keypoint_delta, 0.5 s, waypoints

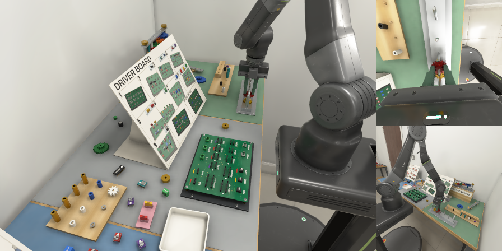R 254 515 887, 0 100 0, 97 0 -23, 22. Camera 1372, 0 62 79, 100 -1 0

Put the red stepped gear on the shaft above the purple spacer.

R501508500520500495478500505
